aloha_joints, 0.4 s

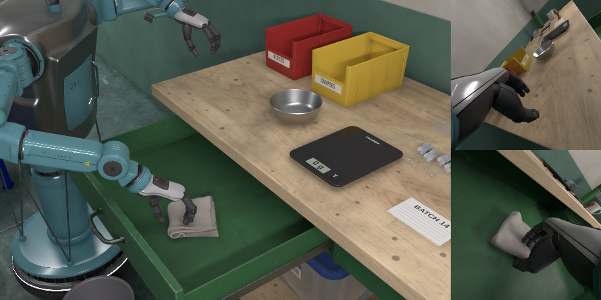R joints 105 76 -107 93 87 -33 8, 582 -426 30, 3 6 -100, 98 21 4, 43, tips 15 18 125, 21 76 126, 4 76 125. L joints 108 38 -72 126 52 -92 73, 544 100 243, 24 -4 -97, -96 14 -25, 44, tips 15 -17 125, 21 -76 125, 4 -77 125. Torso joints 163. Camera 928 -1336 846, -19 82 -55, 98 20 -4
[1.878, 0.668, -1.256, 2.199, 0.916, -1.606, 1.281, 0.46, 0.015, -0.017, 0.125, 0.021, -0.076, 0.125, 0.004, -0.077, 0.125, 1.839, 1.324, -1.869, 1.626, 1.521, -0.585, 0.133, 0.45, 0.015, 0.018, 0.125, 0.021, 0.076, 0.126, 0.004, 0.076, 0.125, 0.163]

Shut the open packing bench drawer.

[1.878, 0.668, -1.256, 2.199, 0.916, -1.606, 1.281, 0.46, 0.015, -0.017, 0.125, 0.021, -0.076, 0.126, 0.004, -0.077, 0.125, 1.887, 1.426, -1.819, 1.756, 1.426, -0.605, 0.195, 0.47, 0.015, 0.017, 0.125, 0.021, 0.077, 0.125, 0.004, 0.077, 0.125, 0.163]
